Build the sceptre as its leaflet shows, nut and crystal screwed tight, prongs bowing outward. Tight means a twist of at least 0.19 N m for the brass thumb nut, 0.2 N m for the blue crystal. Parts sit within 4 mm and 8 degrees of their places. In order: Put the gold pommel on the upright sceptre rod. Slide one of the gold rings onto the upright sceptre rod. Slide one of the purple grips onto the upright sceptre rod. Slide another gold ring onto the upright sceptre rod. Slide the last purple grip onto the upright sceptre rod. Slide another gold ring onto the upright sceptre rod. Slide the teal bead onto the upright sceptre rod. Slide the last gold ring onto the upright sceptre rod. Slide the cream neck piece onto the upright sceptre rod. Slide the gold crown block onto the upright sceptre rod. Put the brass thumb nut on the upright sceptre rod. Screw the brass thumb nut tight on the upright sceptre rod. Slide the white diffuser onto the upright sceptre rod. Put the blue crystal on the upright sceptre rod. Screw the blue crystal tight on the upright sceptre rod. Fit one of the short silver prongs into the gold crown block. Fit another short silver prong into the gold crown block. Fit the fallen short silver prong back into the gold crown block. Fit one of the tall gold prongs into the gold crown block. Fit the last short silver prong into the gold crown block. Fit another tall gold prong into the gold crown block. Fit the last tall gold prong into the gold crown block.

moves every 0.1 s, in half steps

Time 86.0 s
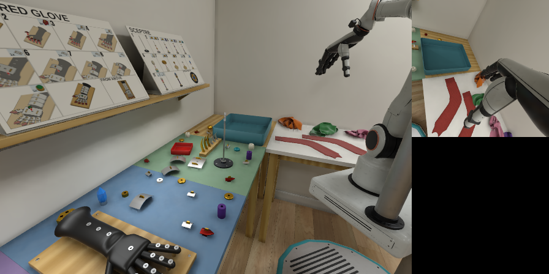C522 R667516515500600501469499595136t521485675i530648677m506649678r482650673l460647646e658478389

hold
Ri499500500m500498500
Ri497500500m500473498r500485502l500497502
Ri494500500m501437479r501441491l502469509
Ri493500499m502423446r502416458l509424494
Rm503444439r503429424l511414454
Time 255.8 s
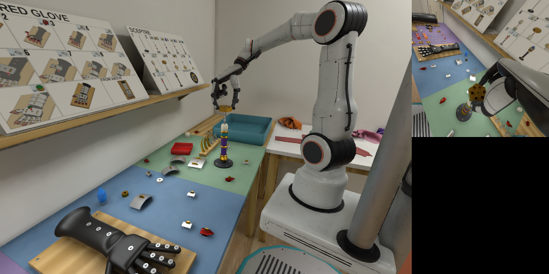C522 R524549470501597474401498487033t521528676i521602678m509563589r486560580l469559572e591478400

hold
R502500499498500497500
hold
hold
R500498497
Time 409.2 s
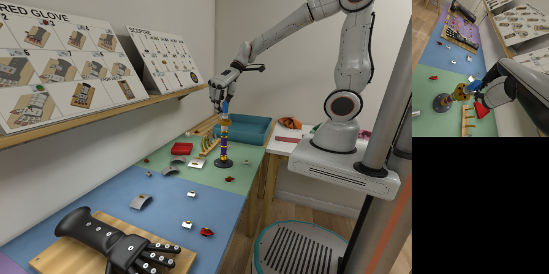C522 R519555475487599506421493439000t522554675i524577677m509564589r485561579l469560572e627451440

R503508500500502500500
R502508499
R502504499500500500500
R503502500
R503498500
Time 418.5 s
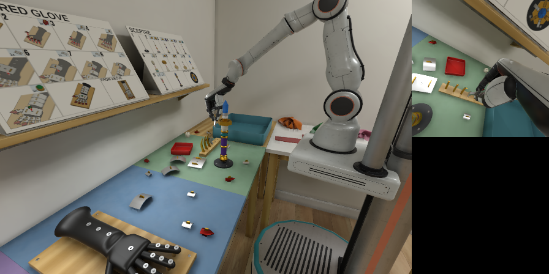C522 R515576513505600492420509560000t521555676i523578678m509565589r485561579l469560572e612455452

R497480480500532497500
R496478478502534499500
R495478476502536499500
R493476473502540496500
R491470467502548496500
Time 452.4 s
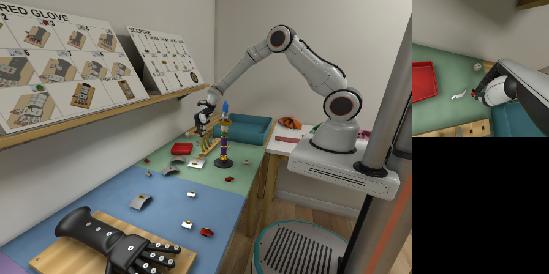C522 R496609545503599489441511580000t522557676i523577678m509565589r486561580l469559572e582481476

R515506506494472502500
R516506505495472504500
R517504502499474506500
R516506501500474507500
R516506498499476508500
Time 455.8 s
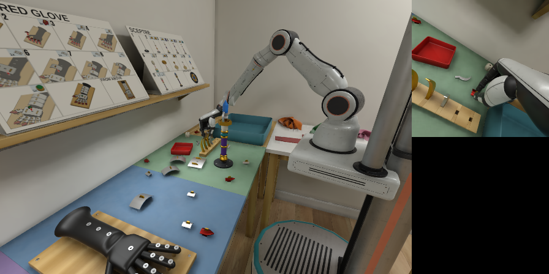C522 R504617545495599489409500541000t522555677i524579678m509565589r486561580l469559572e589483487

Rt500496500i499504500
Rt500493500i499506500m500497505r500497504l501498505
Rm500499505r500497509l500498505
Rt500497500i499503500m500500508r500498506l501497508
Rm500500505r500499503
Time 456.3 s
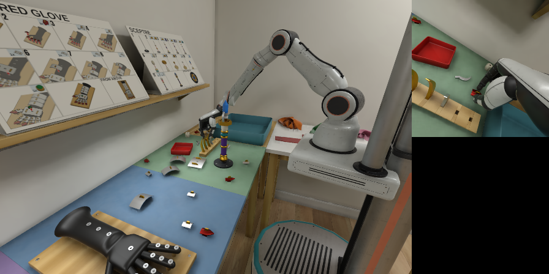C522 R504617545495599489409500541005t521548677i522585678m509563596r486558587l469556579e589483487

Rm500497507r500500503l500500504
Rm500499507l500500503
R502490499m500499505r500500503
R502480499m500500503r500500503l501500502
R502474499m499501502r500500503l501500502
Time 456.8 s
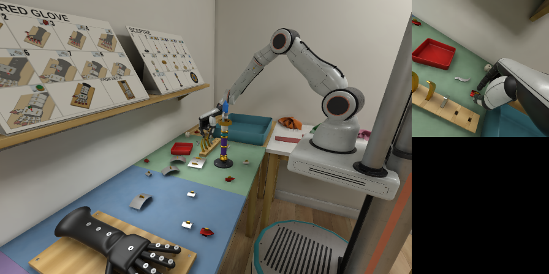C522 R504614545494599489409499542003t521548677i522585678m509561604r486558591l469556583e590482486

R502474499r500500503
R500480500r500499502
hold
R502498499
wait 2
Rt499496500i499506501
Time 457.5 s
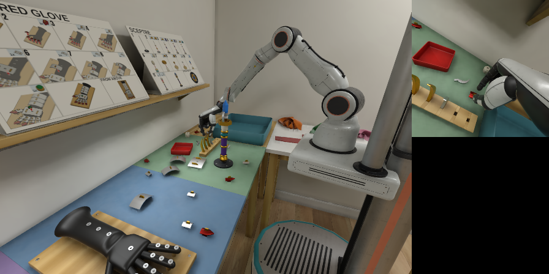C522 R504611545495599489409500542004t521548677i522585678m508562605r486557594l470556585e591481485

Rt499481503i498523504
Rt499459503i497545502
Rt501450500i499548499m500499500
Rt502461497i501538495
Rt501474495i502521495
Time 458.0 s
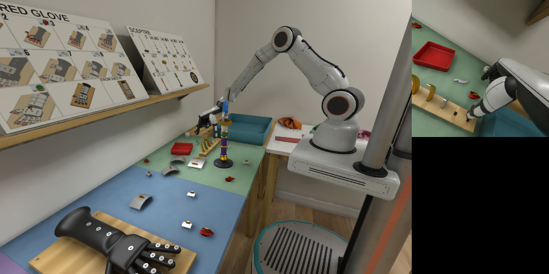C522 R504611545495599489409500541082t522497679i520639679m508562606r486557594l470556585e591481485

hold
hold
hold
hold
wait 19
Rt500502501i500491502
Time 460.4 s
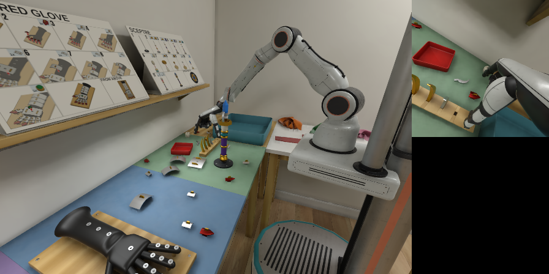C522 R504611545495599489409500541099t521484675i522648676m508562606r486557594l470556585e591481485

Rt500507501i500485502
Rt500512501i500483501
Rt500514501i500487500
Ri500488500
Ri500487500
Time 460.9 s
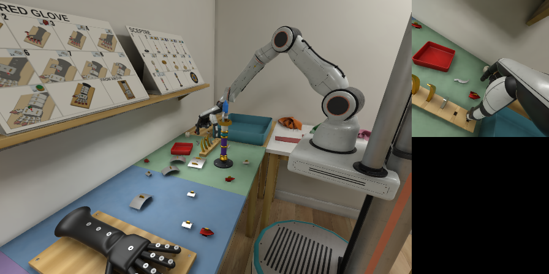C522 R504611545495599489409500541070t522501678i522624678m508562606r486557594l470556585e591481485

Rt500502498i500487500
Rt500508499i500488493
Rt500511500i500488485
Rt500512500i502488480
Rt500512500i502490486
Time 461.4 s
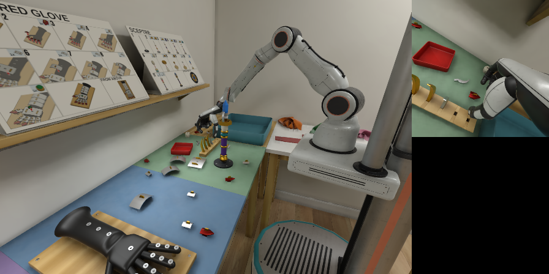C522 R504611545495599489409500541047t522513677i523602660m508562606r486557594l470556585e591481485

Rt500511496i502490493
Rt500510491i501490499
Rt500511483i500495500
Rt501511482i500495500
Rt502511487i501496500
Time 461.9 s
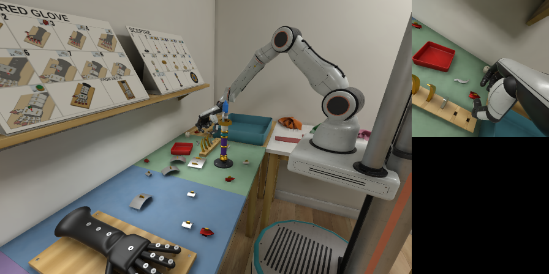C522 R504611545495599489409500541023t523532658i524591657m509561605r486557594l470556585e591481485

Rt502510494
Rt501508499i500497500
Rt501506500
Rt500503500
Rt500503500
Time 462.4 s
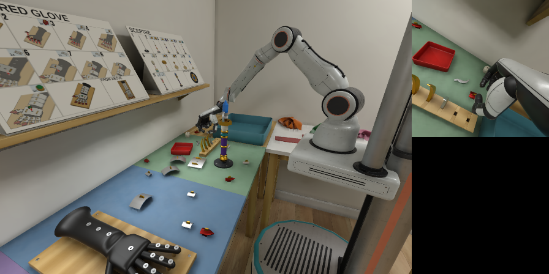C522 R504611545495599489409500541011t524542655i525589657m509561605r486557594l470556585e591481485

Rt500503500
Rt500501499i500497498m500501499r500500499l500500499
Rt500501500i500500499m500501500r500501500l500499500
Rt500501500r500501500l501500500
Rm500500501r500500501
R503496500500498500500
R514482505496492508500i500499500
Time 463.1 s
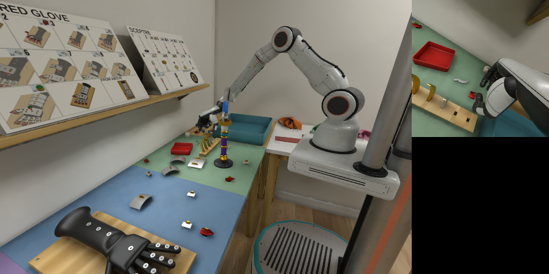C522 R504611545495599489409500541009t524545655i525589656m509562605r486557594l470556585e591481485

R520470510492484516500
R489482498491478512500
R445510476491476502500
R433534453495482494500
R444540442500492493500
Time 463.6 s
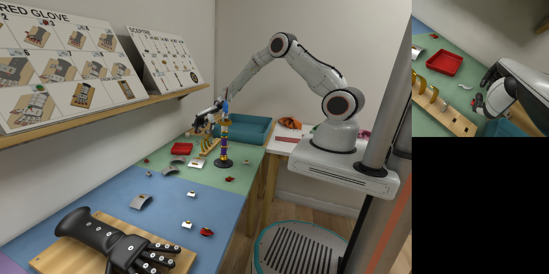C522 R496611541493598482403498524008t524545655i525588656m509562605r486557594l470556585e587487489

R465532449502498496500
R478524464503500498500
R490512480503500500500
R497502492
hold
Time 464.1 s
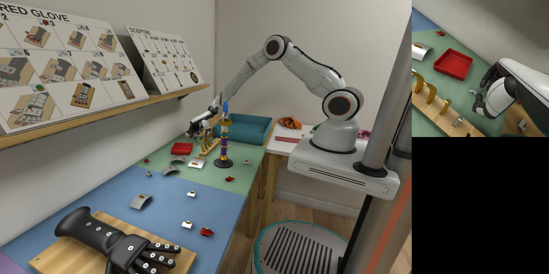C522 R491617533496599483403500523008t524545655i525588656m509562605r486557594l470556585e583488486

hold
hold
R502502499
R502506499
R503508500
R501508502
